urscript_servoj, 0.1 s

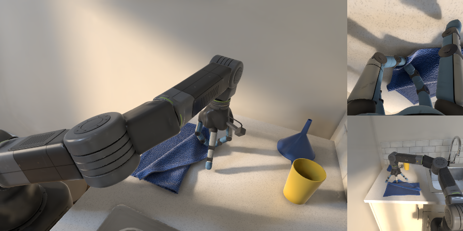R joints -93 -66 -94 74 113 -93 64, 416 -415 923, 0 0 -100, -22 98 0, 2, tips 0 -10 141, 100 0 140, 0 8 139, -106 0 136. Camera -148 -508 1414, 76 31 -57, 41 -91 5
servoj([-1.6203, -1.1604, -1.6380, 1.2917, 1.9797, -1.6242, 1.1196])
rq_move(252)
set_thumb([0.000, -0.010, 0.141])
set_index([0.100, 0.000, 0.140])
set_middle([0.000, 0.008, 0.139])
set_ring([-0.106, 0.000, 0.136])

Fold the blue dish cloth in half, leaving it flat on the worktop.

servoj([-1.6168, -1.1590, -1.6362, 1.2998, 1.9822, -1.6240, 1.1251])
rq_move(255)
set_thumb([0.000, 0.009, 0.128])
set_index([0.101, 0.000, 0.139])
set_middle([0.000, -0.019, 0.119])
set_ring([-0.099, 0.000, 0.140])
